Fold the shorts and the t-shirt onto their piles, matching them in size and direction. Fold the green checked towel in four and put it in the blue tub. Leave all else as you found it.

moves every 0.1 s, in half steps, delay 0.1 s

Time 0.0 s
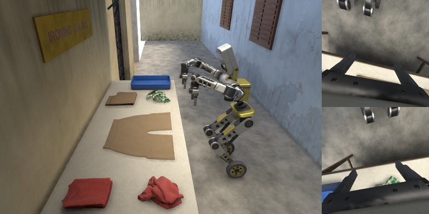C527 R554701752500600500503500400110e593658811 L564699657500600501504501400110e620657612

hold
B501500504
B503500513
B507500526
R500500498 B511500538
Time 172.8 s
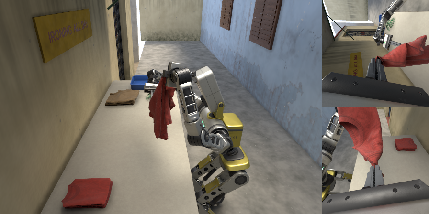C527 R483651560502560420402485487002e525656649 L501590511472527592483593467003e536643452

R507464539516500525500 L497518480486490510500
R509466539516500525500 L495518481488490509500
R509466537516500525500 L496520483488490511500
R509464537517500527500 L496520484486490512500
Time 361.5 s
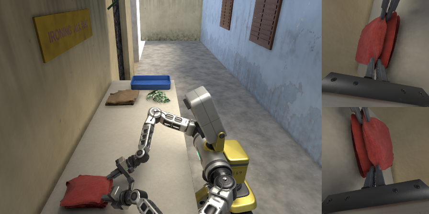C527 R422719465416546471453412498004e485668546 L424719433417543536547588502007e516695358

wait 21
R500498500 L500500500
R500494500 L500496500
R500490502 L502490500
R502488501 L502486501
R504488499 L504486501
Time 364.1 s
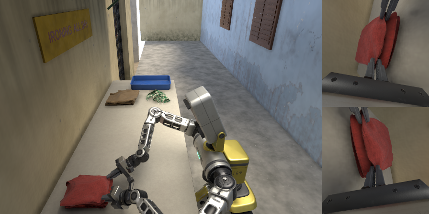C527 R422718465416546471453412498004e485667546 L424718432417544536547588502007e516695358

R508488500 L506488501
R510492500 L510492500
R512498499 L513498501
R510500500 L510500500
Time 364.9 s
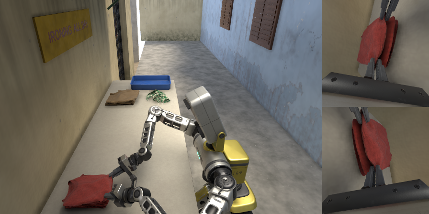C527 R426716465416546471453412498004e486666547 L427716433417544536547588502007e518694357

R500500500500500500512 L500500500500500502509
hold
hold
hold
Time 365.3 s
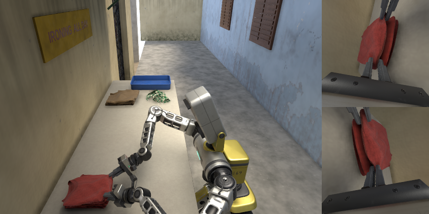C527 R426716465416546471453412498007e486666547 L427716433417543536547588502016e518694357

L500500500500500498503
R500500500500500500503
R500500500500500500506 L500500500500500500503
hold
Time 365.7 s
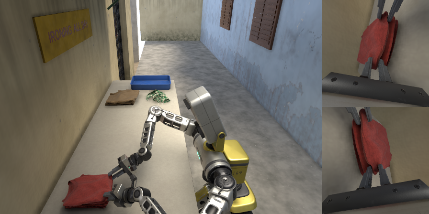C527 R426716465416546471453412498022e486666547 L427716433417544536547588502022e518694357

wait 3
R511500502 L510500500
R526498504 L524498498
R538494505 L538494495
R546488510e509484512 L548488493e530488478
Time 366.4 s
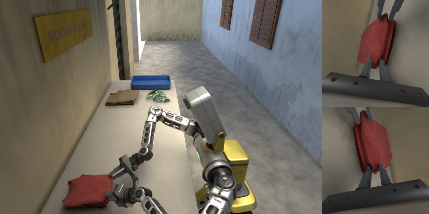C527 R430716466416546471453412498022e486665549 L431716432417543536547588502022e521694355

R548474511e512478518 L549476490
R546462513500500498505e517472521 L546462487500502500506
R540458519496504491500e522466523 L541458484494502493500
R530460524491510481500e525468527 L534458479487504489500
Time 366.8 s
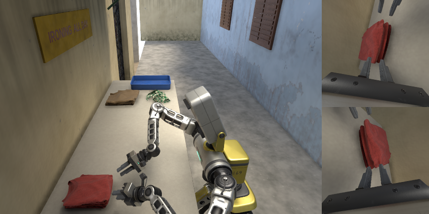C527 R440709469416547471452412499027e490659553 L441709430418544536548588501028e528689350

R521462528488514474500e525472529 L527460475482506486500
R517462529487514472500 L524464472482506484500
R516462531487514470500 L523462474481506482500
R514464532487514470500 L521464474479506482500
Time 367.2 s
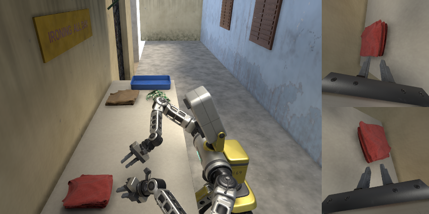C527 R445700475424559474437424512027e496654560 L448701424425557533557581488028e531681349

R513464530487516470500 L519466477479508482500
R515466527487518472500 L518466479479510482500
R516468523489522472500 L517466484477510483500
R515468521490522474500 L517468484478512485500
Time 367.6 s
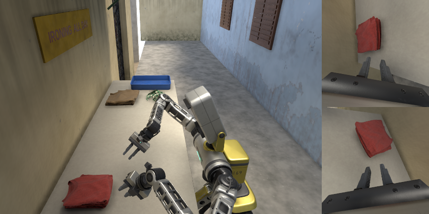C527 R448693481435572477424441528027e500651564 L452693419435571527566570472028e529675351

R514472517490520476500 L515470486480512486500
R514474515493518479509 L514474488483510488508
R511480512494514483500 L510480491487508489500
R506488509495510489500 L507486494490504492500
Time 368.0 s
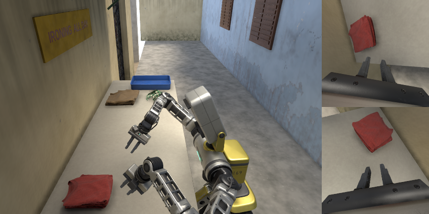C527 R451686485446582480420457543036e502649565 L455686416445581521569558456036e526670353

R501494504499504494500
hold
L500502498500500500500
R500500500
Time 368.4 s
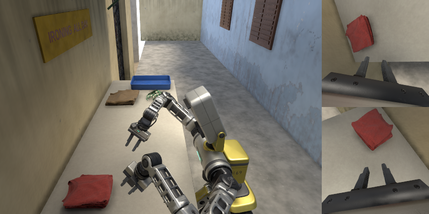C527 R452685486449584481420461546036e502649564 L456685416447583519570555454036e525669354

L500500500
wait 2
B496500500
B483500500
B467500500
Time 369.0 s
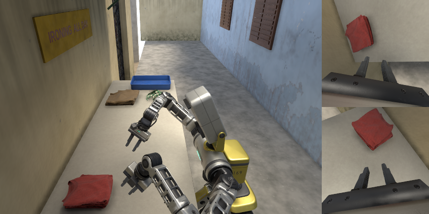C527 R454685486449584481420462546036e504649565 L458686416448583519570554454036e528669354

B456500500
B453500500
B458500501
B471500501
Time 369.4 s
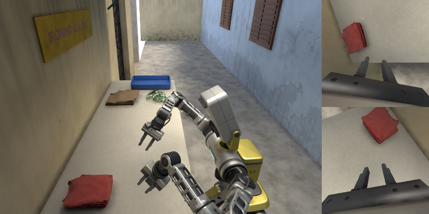C527 R474685487448583481420461546036e524649566 L478685417447583519570555454036e547669355

B488500500
B499500496
B502500490
B500500484
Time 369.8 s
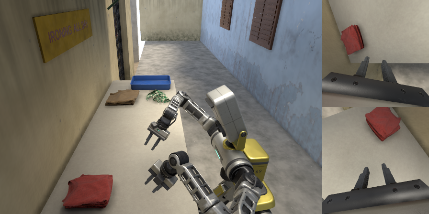C527 R477685489448583481421461547036e528649567 L480685419448583519569555453036e549669356

B498500478
R500500502 B497500471
L499500502 B496500465
B495500459
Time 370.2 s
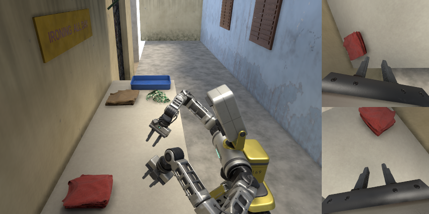C527 R480685499447583486425461553036e537649573 L477685429450583524565555447036e540669361

B495500453
B495500448
R500500502500502500500 B494500443
B494501438
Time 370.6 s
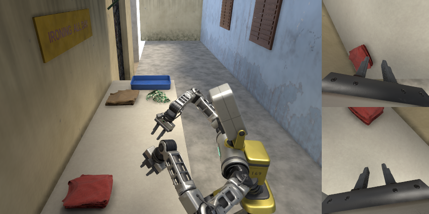C527 R488685518445583495435461565036e556649581 L474685449454583531556555438036e525669371

B494501434
B493500430
L500500502500502500500 B493500427
B493501424
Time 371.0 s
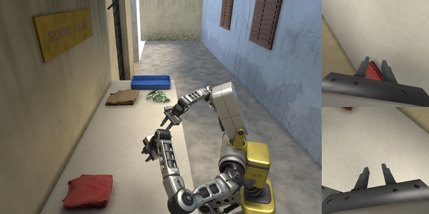C527 R501685537445583505448461576036e576649586 L474685472461583539543554428036e512669384

B493501422
B492500420
B492500418
B492501417
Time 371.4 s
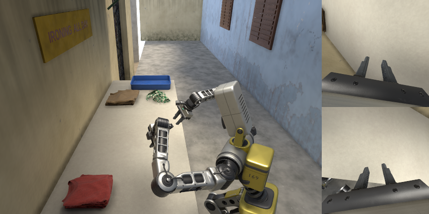C527 R525685561449583520471461587036e615649587 L482685506473583549521554419036e493669413

R500500500 B492501417
B492501417
B492500418
B492500420
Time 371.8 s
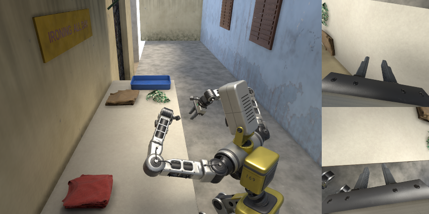C527 R553685576455583532494461592036e646649578 L497685533487583554500554416036e484669441

B492501421
B493501423
B493501426
B493500430
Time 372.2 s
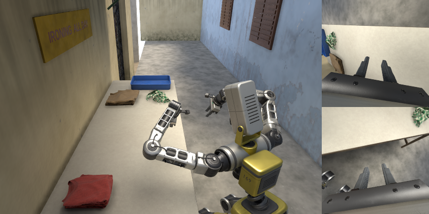C527 R582685583464583542516461591036e673649563 L517685555500583556480554419036e483669469

B494500433
B494500437
B494500442
B495500447
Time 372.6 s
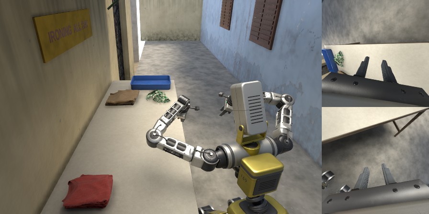C527 R606685583473583548534461586036e691649546 L537685569511583555464554424036e487669491

B496501452
R498500500 L498500500 B496501458
B496500464
B497500469
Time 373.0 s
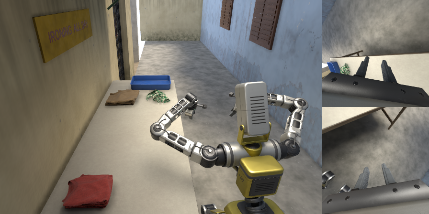C527 R622685581480583551545461581036e702649533 L552685576518583553455555429036e492669505

B498500475
R498500500 L498500499 B498500482
R498500500 L498500499500498500500 B499500489
Re499494496
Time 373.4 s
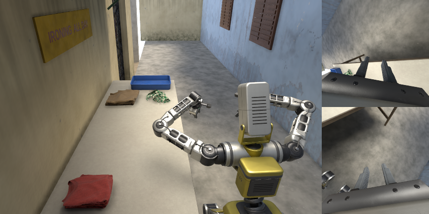C527 R629685579483583552549461578036e705649527 L559685578521583552451554432036e494669511

B503500500
B508500501
B514500500
B521500500
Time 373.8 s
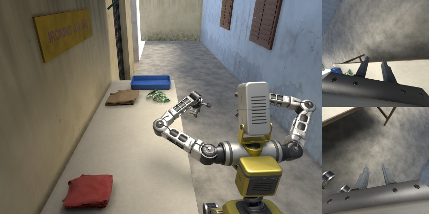C527 R629685583483583553549461578036e705648530 L559685581521583552451555432036e494669515

B527500500
B533500500
B538500500
B543500500
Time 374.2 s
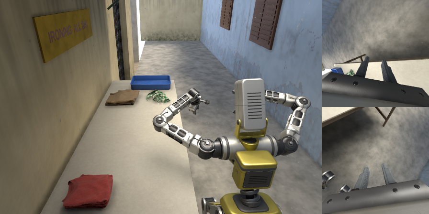C527 R628685597483583553549461578036e705648544 L558685595521583552451555432036e494669529

B548500500
B552500501
B556500501
B560500500
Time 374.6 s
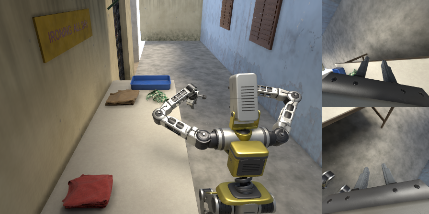C527 R627685620483583552549461578036e704648567 L557685618520583552451555432036e493669551

B563500500
B566500501
B568500501
B570500500
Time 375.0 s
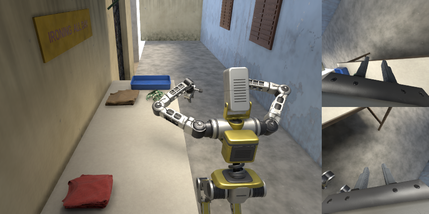C527 R626685649483583552549461578036e703648596 L556685647520583552451555432036e492669580

B571500500
B571500501
B571500501
B571500500
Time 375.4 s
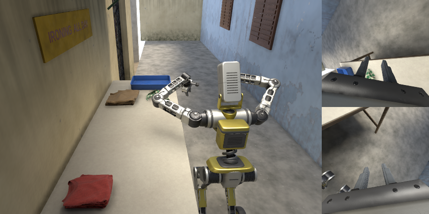C527 R624685681483583552549461578036e701648628 L554685679520583552451554432036e490669612

B571500500
B569500501
B566500501
R500500498500498500500 B564500500
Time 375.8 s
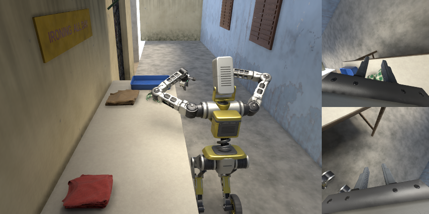C527 R623685712483583552549461578036e700648659 L553685710520583552452554432036e489669642

B561500500
B557500500
B553500501
B549500501
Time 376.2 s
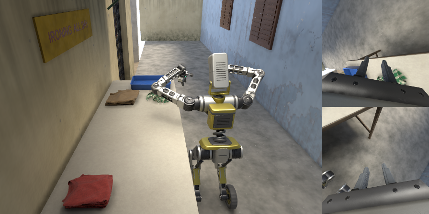C527 R622685737482584552548461579036e699649685 L552685735520583552452554431036e488669668

B544500500
B539500500
B533500500
B528500500
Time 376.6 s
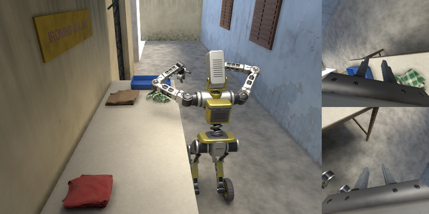C527 R621685753482584552548461579036e698649699 L551685752520583552452554431036e487669682

B522500500
B516500500
B510500500
B504500501
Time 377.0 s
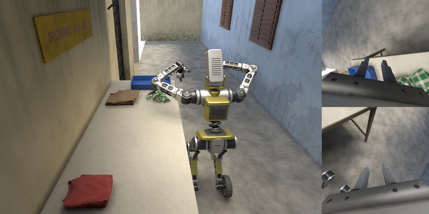C527 R620685763482584552548461579036e698649710 L550685761520583552452554431036e487669693

B501500506
B502500515
B504500526
R499500502 L498500500 B507500536
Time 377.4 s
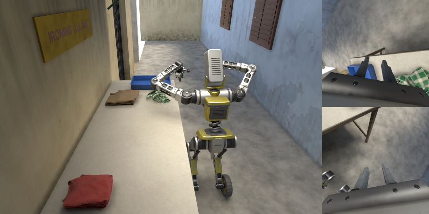C527 R615685764480583551545461581036e695649715 L545685759518583553455554429036e484669689

R498500500 L498500499 B508500545
B510501554
R498500499 B511501562
B512501567
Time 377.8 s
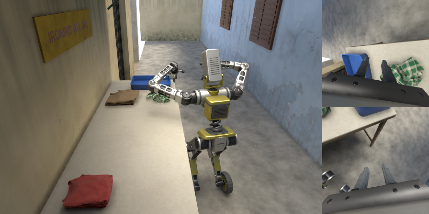C527 R595685768472584547531461587036e681648733 L527685752509583555467555423036e478669673

R498500500 B512501572
L500500498 B513501575
L498500499 B513501577
B513501578
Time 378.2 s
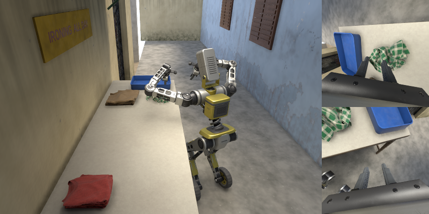C527 R565685769462584540510461592036e657648754 L503685737496583556485555417036e474670649

B513501577
B513500574
B512500569
B511501564
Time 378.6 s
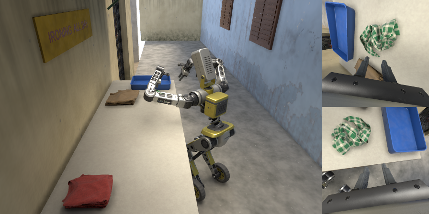C527 R537685763454584530489461592036e630648769 L483685718484583553504555416036e475670625

B510501557
B508501549
R502500501 L502500501 B506500540
B505500530
